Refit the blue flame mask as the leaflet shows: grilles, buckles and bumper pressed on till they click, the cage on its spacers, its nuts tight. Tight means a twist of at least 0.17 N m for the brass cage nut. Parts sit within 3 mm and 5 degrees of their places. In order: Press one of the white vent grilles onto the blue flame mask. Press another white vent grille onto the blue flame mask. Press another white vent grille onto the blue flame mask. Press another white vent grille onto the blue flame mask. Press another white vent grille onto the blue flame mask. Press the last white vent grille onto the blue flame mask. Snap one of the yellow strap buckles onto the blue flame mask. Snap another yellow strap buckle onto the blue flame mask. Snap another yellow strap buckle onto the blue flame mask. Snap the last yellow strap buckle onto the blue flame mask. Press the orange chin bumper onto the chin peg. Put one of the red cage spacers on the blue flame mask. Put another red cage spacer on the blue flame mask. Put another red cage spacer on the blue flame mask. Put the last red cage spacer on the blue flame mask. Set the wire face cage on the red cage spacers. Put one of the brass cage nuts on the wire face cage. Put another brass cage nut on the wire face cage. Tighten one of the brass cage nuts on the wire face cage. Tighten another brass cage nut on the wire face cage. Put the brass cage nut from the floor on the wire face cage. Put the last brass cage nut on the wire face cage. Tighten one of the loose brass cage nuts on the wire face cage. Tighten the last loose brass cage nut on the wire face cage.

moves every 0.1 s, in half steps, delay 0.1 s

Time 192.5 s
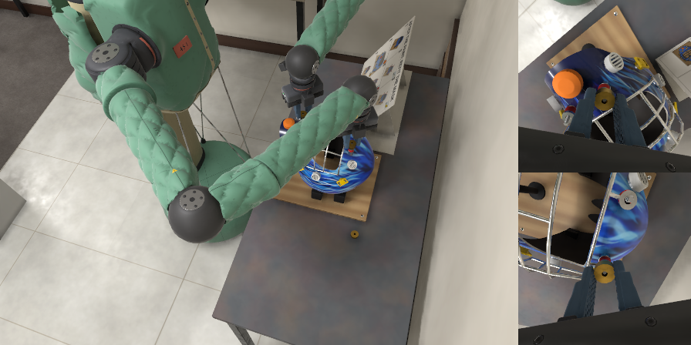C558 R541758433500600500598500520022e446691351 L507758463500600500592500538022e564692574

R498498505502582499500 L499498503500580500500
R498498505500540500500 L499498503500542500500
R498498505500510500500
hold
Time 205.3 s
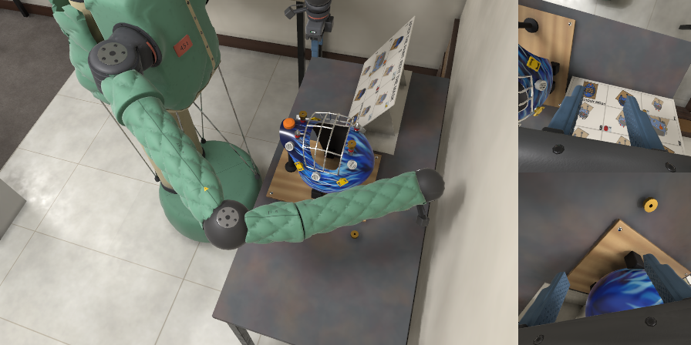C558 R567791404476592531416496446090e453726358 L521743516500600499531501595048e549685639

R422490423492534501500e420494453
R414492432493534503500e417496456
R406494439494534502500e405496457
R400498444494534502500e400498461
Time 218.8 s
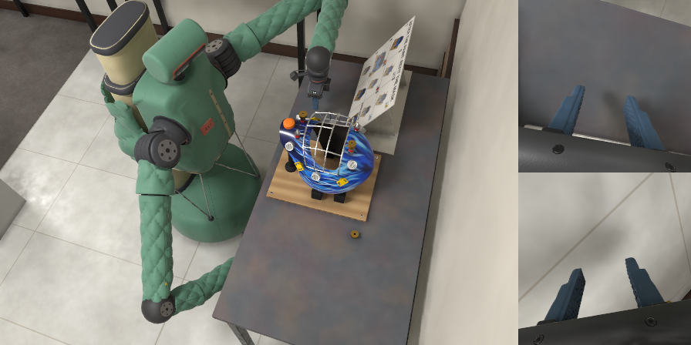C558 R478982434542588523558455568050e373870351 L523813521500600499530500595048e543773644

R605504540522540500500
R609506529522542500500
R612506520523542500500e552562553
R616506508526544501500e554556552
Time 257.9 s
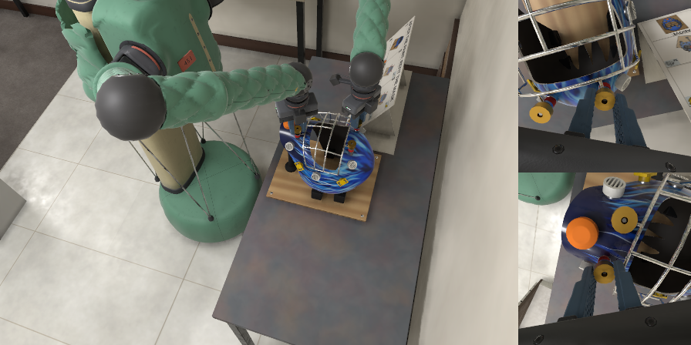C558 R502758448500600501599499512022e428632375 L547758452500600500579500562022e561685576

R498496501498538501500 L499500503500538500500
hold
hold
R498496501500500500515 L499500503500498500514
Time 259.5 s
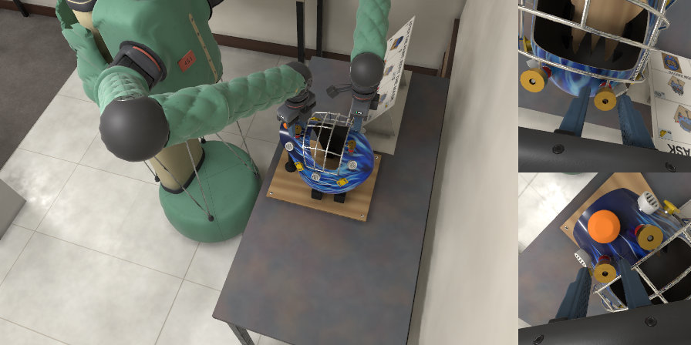C558 R502758448501600500573500569034e428641367 L547758452500600500527500596034e560681576

R497496503500398500500e510544475 L499496503500398500500
R497498503498398501500 L499498503500398500500e493482488
R499496503498398501500 L499496503500398500500
R499498503500396500500e511544479 L499496503500396500500
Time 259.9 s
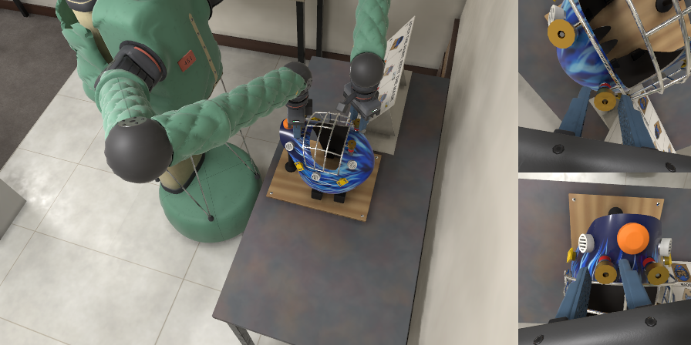C558 R502758449500600500495500600034e428649362 L547758452500600500444500583034e558675575

R501498502500398500500 L499496503502396499500
R499498503500398500500e511538483 L499496503502398499500e491478482
R499498503500396500500 L498496501499396498500
R499496503500396500500e508534486 L497496503499398498500e490476485
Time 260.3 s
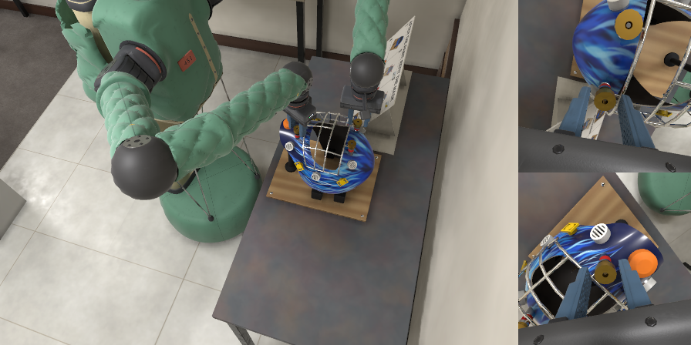C558 R502758449500600500426500567034e428657357 L547758452500600501402499519034e556669573

R499498503500398500500 L499496503500398500500
R499496503499398498500e508532488 L500496504500396500500e488476481
R499498503499396498500 L499498503500396500500
R499498503500396500500e509530490 L499496503500396500500
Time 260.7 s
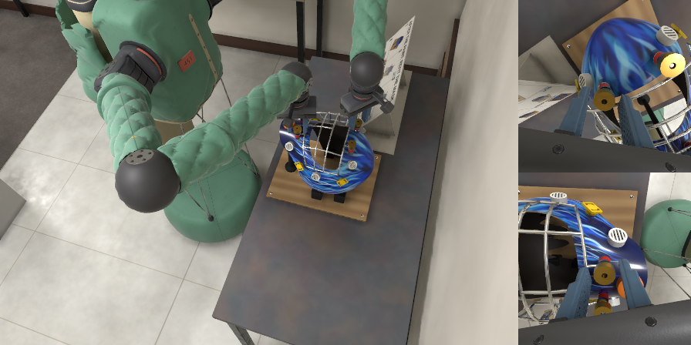C558 R502758448500600500400500496034e428663354 L547758452499600501416500445034e552661572

R499498503500396500500 L499496503500396500500e483470477
R500496504500398500500 L500496504500398500500
R498496505500396500500e510530492 L499496503502396499500
R499498503499398498500 L499496503502398499500
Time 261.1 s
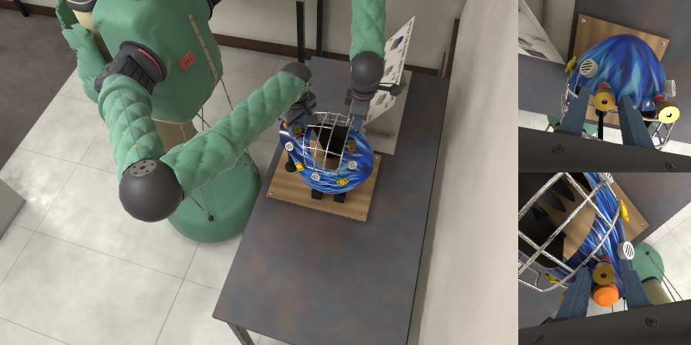C558 R502758448500600500432500427034e429669352 L547758452499600500480500402034e548653569

R499498503499396498500e508528493 L499496503499396498500
R499498503500396500500 L499496503499396498500
R500496504500396500500e509526495 L497496503500398500500e473464463
R499498503500402500500 L499498503500404500500
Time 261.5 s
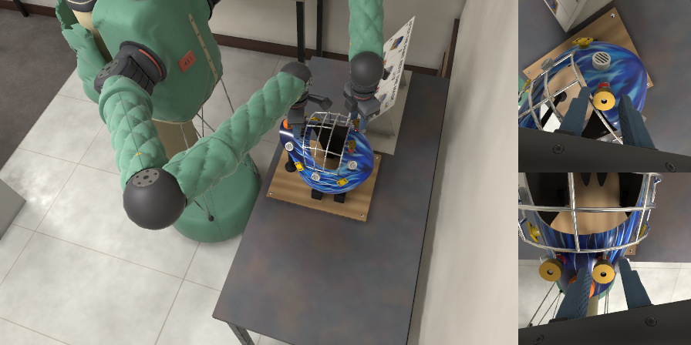C558 R502758448500600500502500400034e429674350 L547758452500600500554500416034e542643564

R499498503500438500500 L499496503500438500500
hold
hold
R500498504497500499466 L500498504500500500466
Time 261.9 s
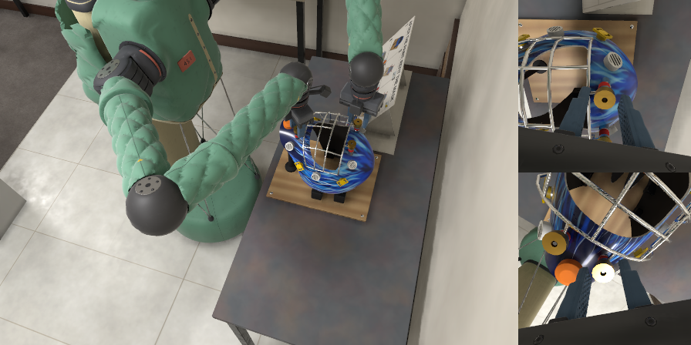C558 R502758448500600500547500412034e430677349 L547758452499600500586501449034e537637561

hold
R497496503500500500500
R498496501
R498496501500508500500 L498496501500508500500
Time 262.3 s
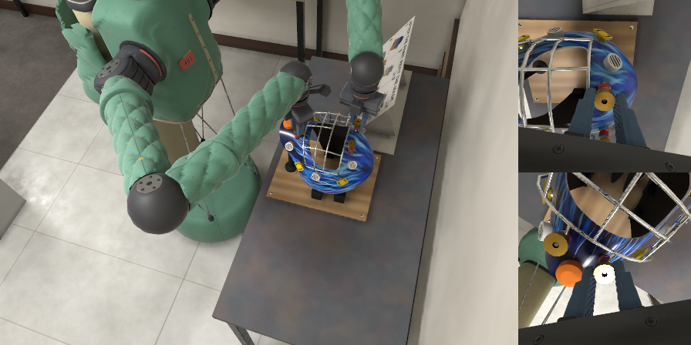C558 R502758449500600500547500412022e430676349 L547758452499600500586501449022e537637560

R498496501500544500500e501492502 L498496501500544500500
R498496501500582500500 L499496503500582500500
R498496501500600500500e503484507 L499498503498600501500
R498496501500606500500 L499498503498604501500
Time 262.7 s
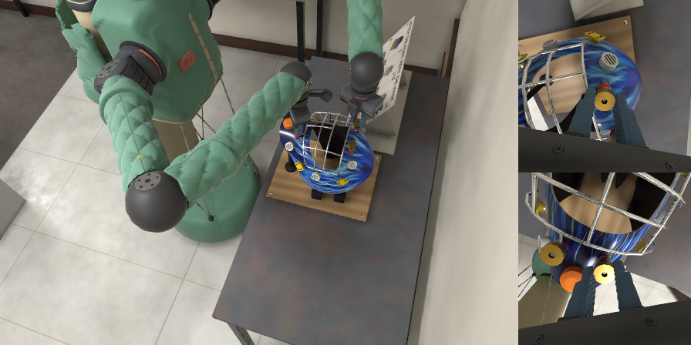C558 R502758449500600500518500402022e430674350 L547758452500600501566501425022e540641563

R498496501500604500500e503484507 L498498501498602501500
R498496501500606500500 L498498501498604501500e534558511
R498496501500604500500 L496498501498602501500
R498496501500606500500e506482511 L496498501500606500500
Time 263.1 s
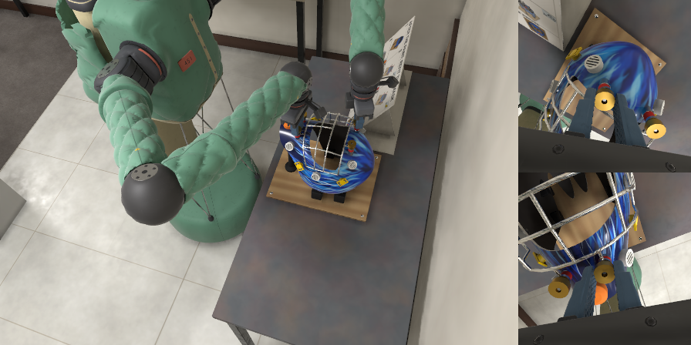C558 R502758449500600500444501417022e429669352 L547758452500600501495501400022e547651568

R498496501500604500500 L497498503501604502500
R498496501500606500500e507480512 L499498503499604503500e523552504
R498496501501606502500 L499498503499604503500
R498496501501608502500e506476515 L499498503498606501500
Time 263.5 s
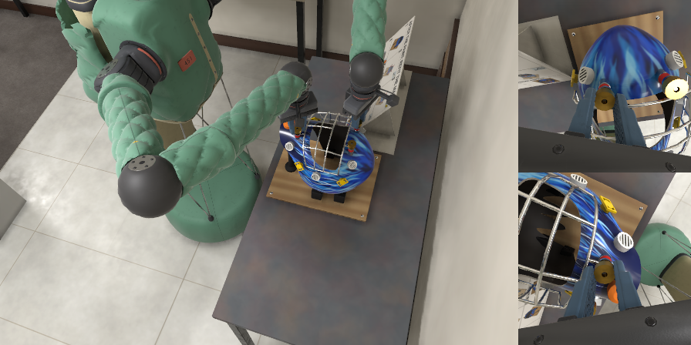C558 R502758449501600500402501479022e429664354 L547758452500600501426501433022e552659571

R498496501498606501500 L499498503498604501500
R498498501498606501500e508476516 L499498503498604501500e518546502
R498496501498604501500 L499498503500602500500
R498496501500604500500e506474517 L499498503500604500500
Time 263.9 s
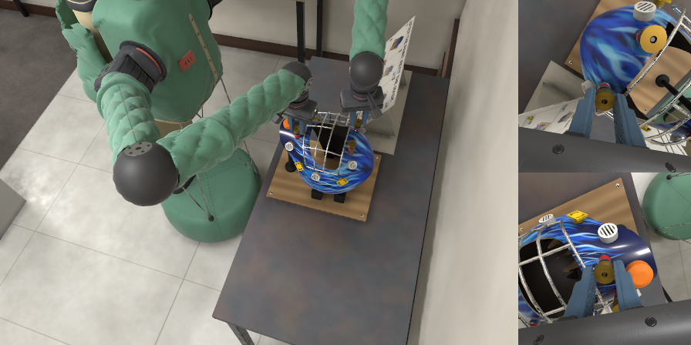C558 R502758449501600500411500546022e428658356 L547758452500600500400500495022e555668573

R498496501500606500500 L499498503500604500500
R498496501501606502500e508472521 L501498504501604502500e512538498
R498496501501606502500 L501498504501604502500
R498496501498604501500e508470522 L501498502498602501500e512536498
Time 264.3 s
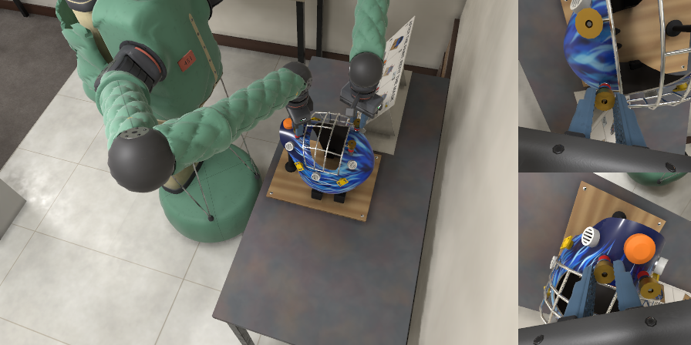C558 R502758449501600501479500598022e428651360 L547758452500600501432500574022e558674575

R498496501498604501500e509468524 L501498502498604501500
R498496501500606500500e508466527 L501498502500604500500
R498496501500606500500 L501498502500604500500
R498496501501604502500e509464531 L501498502498602501500
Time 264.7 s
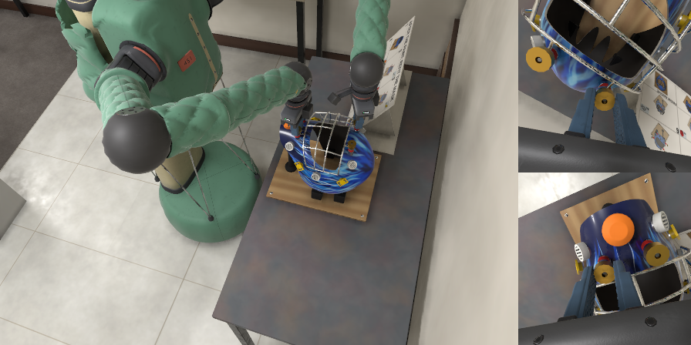C558 R502758449501600500554499584022e428643365 L547758452500600500503500600022e559680575

R498496501501604502500 L501498502498602501500
R498496501498604501500e510460539 L501498502497604499500e507526495
R498498501498604501500 L501498502497602499500
R498498501498600501500e512460544 L501498502499598498500
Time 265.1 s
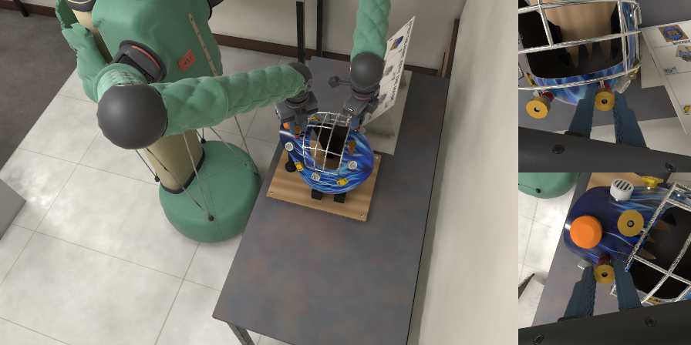C558 R502759449500600501597499523022e428634372 L547758452499600500572500570022e561685576

R498498501498560501500 L501498502500560500500
R498498501498520501500 L501498502500520500500
hold
hold
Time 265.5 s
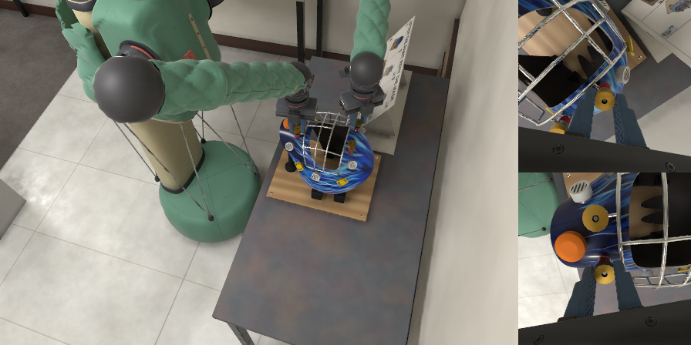C558 R502759449500600500597500476022e428628379 L547758452499600500596501529022e561688576

R498498501500500500514 L501498502500500500514
R498498501500500500512 L501498502500500500512
hold
R498496501
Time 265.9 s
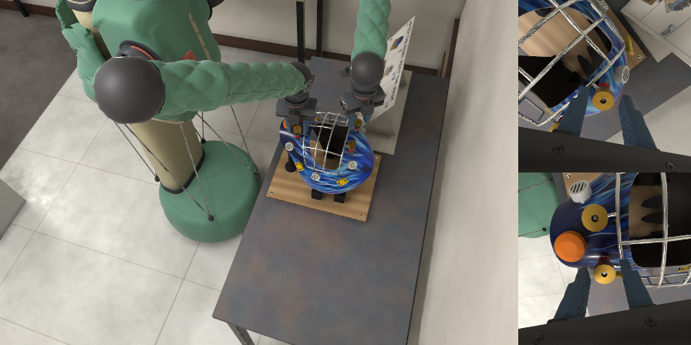C558 R502759448500600500597500476036e428628379 L547758452499600500596501529036e561688577

R497496503500476500500 L496496501499476498500
R497496503500436500500e512538470 L496496501499434498500e498490490
R498498501500406500500 L496496501500406500500
R498498501500398500500e512556457 L498498501500398500500e496486489
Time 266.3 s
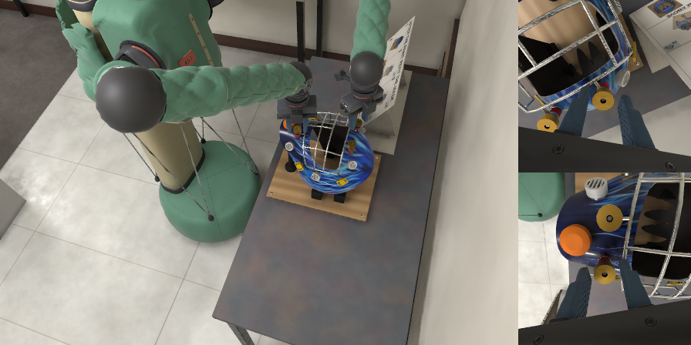C558 R502758449500600500600500508034e428631376 L547758452500600500581500558034e561686577

R498498501500398500500 L497498499500398500500
R499496503499396498500e510552464 L498496501500394500500e496484489
R499498503499396498500 L497496503500396500500
R499496503500398500500e511546472 L497496503500398500500
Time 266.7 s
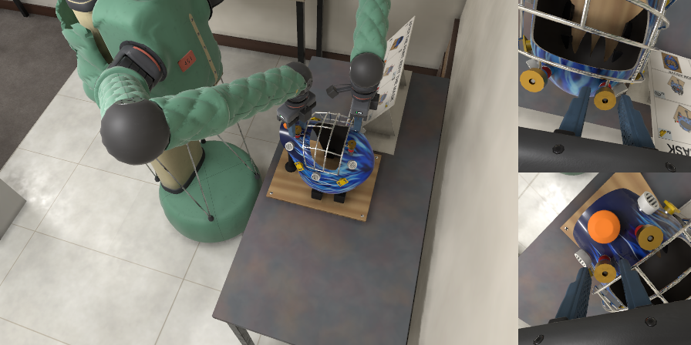C558 R502758448501600500567499575034e428641367 L547758452500600500518500598034e560681576

R499498503500396500500 L499498503500396500500
R499498503500396500500e511544479 L499496503500396500500e493482488
R499498503498398501500 L499496503500398500500
R499496503498396501500e512540481 L499494503500396500500e493480488
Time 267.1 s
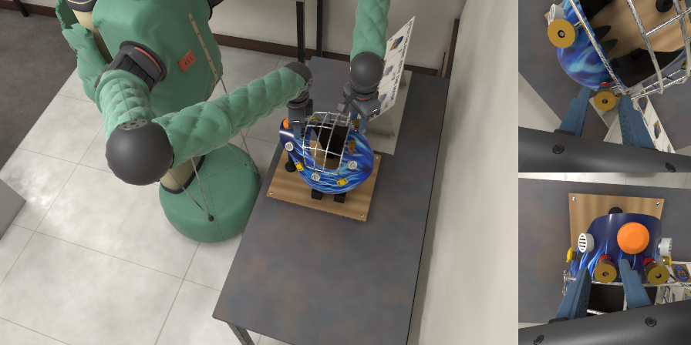C558 R502758449500600500495500600034e428649361 L547758452500600500444500583034e558676575

R499496503500396500500 L499498503500394500500
R499498503500398500500e511538483 L499496503500398500500e492480486
R499498503500396500500 L499498503500398500500
R499496503500396500500e510534486 L499494503499396498500
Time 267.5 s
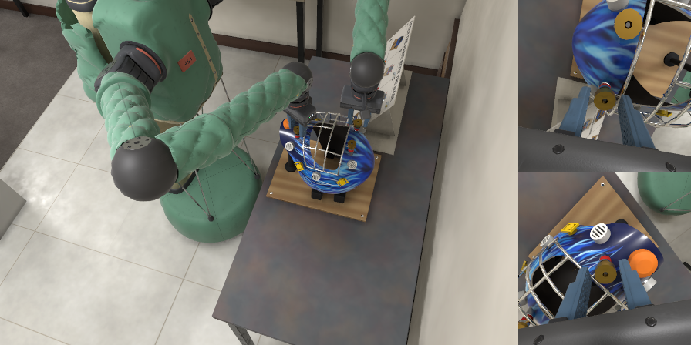C558 R502758448500600500433500574034e428657357 L547758452499600501404499529034e556670574

R499498503500396500500 L499498503502396499500
R499498503499396498500e508532488 L499496503500396500500e488474479
R499498503499396498500 L499498503500396500500
R499496503500398500500e509530490 L499494503499398498500
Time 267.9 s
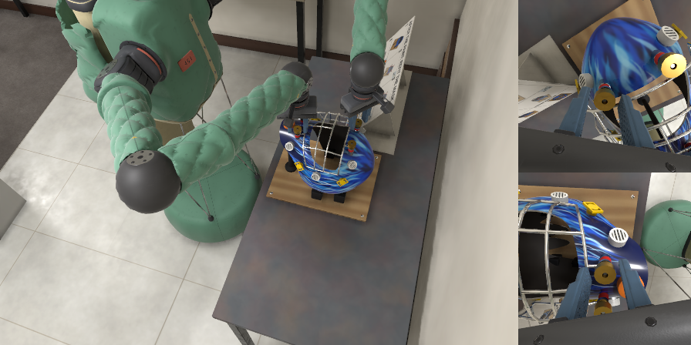C558 R502758448500600500400500496034e429663354 L547758452499600501416500445034e553663572

R499498503500396500500 L499496503500396500500
R499498503500396500500e510530492 L499496503500396500500e485470476
R498498505500398500500 L499498503502398499500
R498496505499398498500e509526495 L499496503502398499500
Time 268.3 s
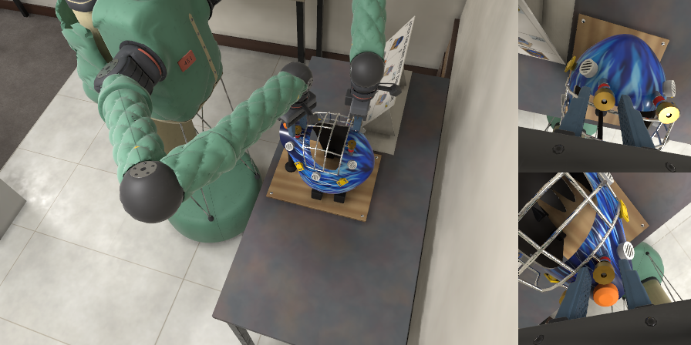C558 R502758448500600500431500427034e429668352 L547758452499600500479500402034e549655569

R499498503499396498500 L499498503500396500500
R499498503500396500500e508528493 L499496503499396498500
R499498503498396501500 L497496503500396500500e472462466
R499496503500398500500 L497496503500398500500
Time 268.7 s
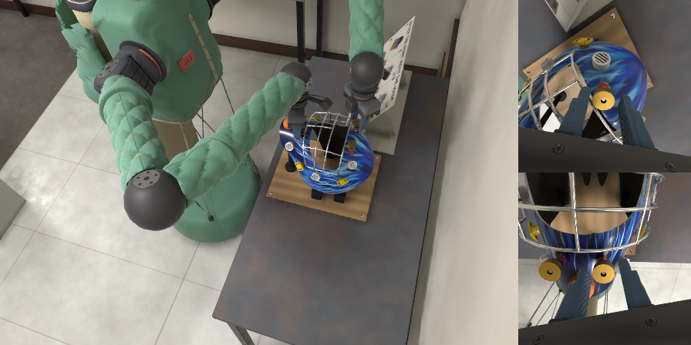C558 R502758448500600500503500400034e429673350 L547758452499600500554501416034e544645565

R499498503500420500500e506524493 L499496503500420500500
R499498503500462500500 L499496503500462500500
hold
hold
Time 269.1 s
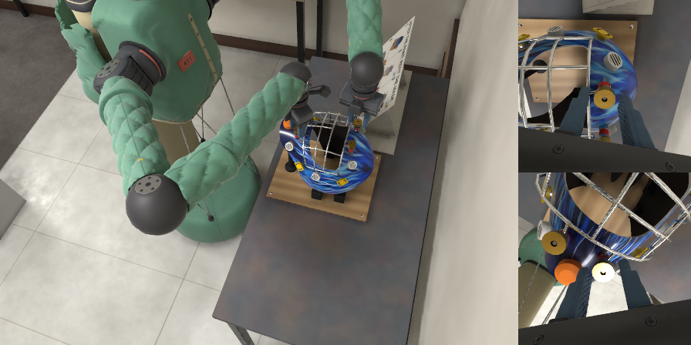C558 R502758448500600500547500412034e430676349 L547758452499600500586501449034e538637561

R499496503499500498466 L499498503500502500466
hold
hold
hold
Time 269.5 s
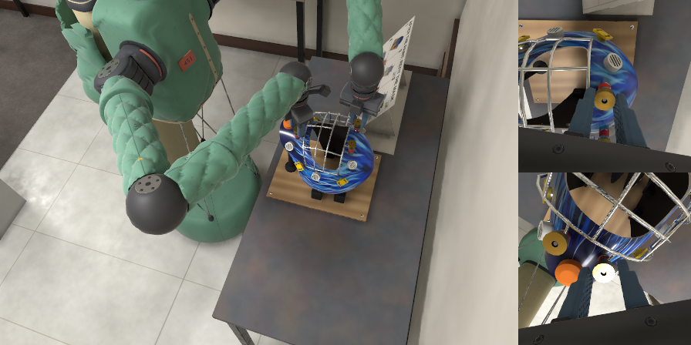C558 R502758448501600500547500412023e429676349 L547758452499600500586501448023e538637561

hold
hold
R501498502500524500500 L499496503500522500500
R501496502500566500500e507494506 L499496503500564500500
R501496502500594500500 L499496503498594501500
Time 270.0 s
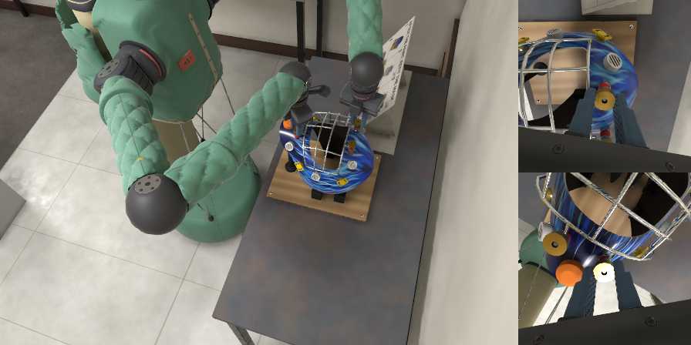C558 R502758448501600500545500411022e429676349 L547758452499600500585501447022e538638561

R501496502500604500500e503484507 L499496503498604501500
R500496500500604500500 L499496503498604501500
R500498500500604500500e503482507 L498496501498604501500
R500498500500606500500 L498496501500604500500
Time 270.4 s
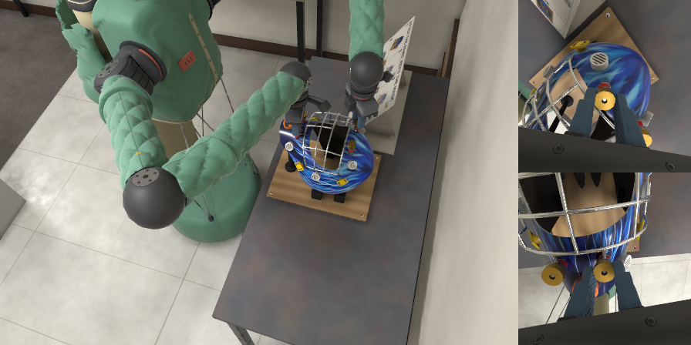C558 R502758449500600500480500402022e429672351 L547758452500600501533501406022e545648567

R500498500498608501500e506480511 L499496503498604501500e529552508
R499498498498608501500 L499496503499604503500
R499498498498606501500e507480512 L499496503500604500500
R499498498498604501500 L499496503498604501500
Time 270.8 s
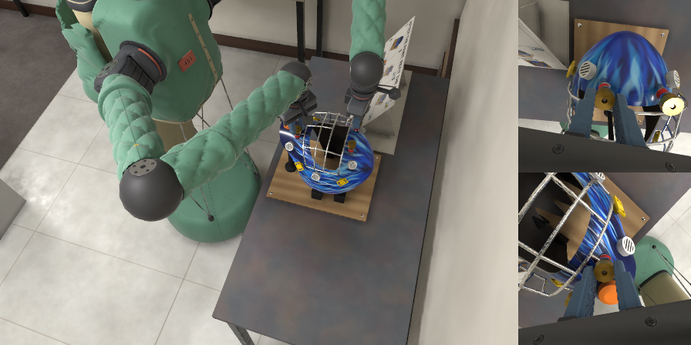C558 R502758449500600501412501453022e429667352 L547758452500600501448500415022e551658570

R499498498498606501500e508476514 L499496503498606501500e521548505
R499498498498604501500 L499496503500602500500
R497498497498606501500e506476515 L499496503500604500500
R497498497498606501500e506474515 L499496503500604500500
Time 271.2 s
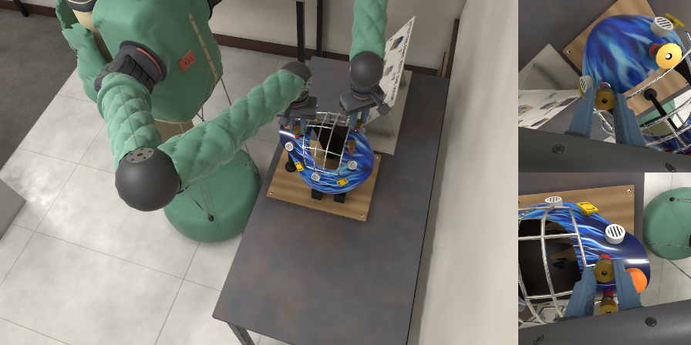C558 R502758449501600501404500528022e429662355 L547758452500600501403500475022e554666573

R497498497499606503500e509474518 L499496503500604500500
R497498497499608503500 L499496503500604500500
R496498500498606501500e506474517 L499496503501602502500e513538500
R496498500498604501500e508470521 L499498503501604502500
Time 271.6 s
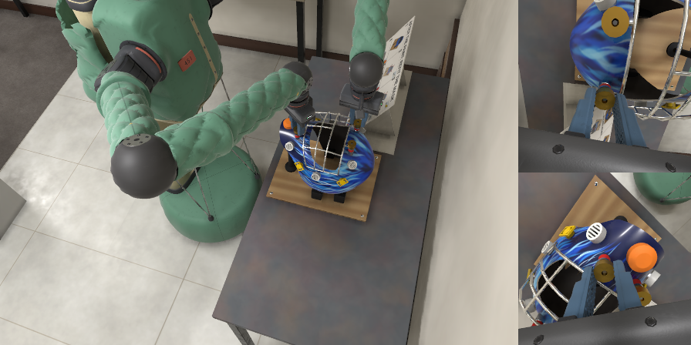C558 R502758449500600501452500588022e428655358 L547758452500600500414500551022e557673574

R496498500501606502500e508470522 L499498503500606500500
R496498500501604502500 L499498503498602501500
R496498500499606503500e509470524 L499498503498604501500e510534498
R496498501499606503500 L499498503500606500500
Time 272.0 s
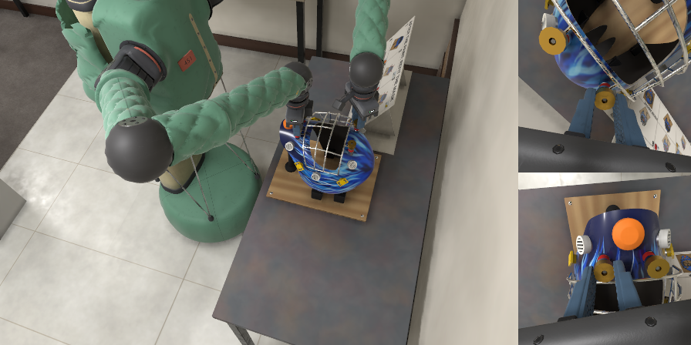C558 R502758449501600501526499596022e428648362 L547758452500600500473500596022e559679575

R496498501498606501500e511466530 L499498503500604500500
R496498501498604501500e510462533 L499498503500602500500
R496498501500604500500e510460537 L499498503500604500500
R496498501500606500500 L499498503500604500500
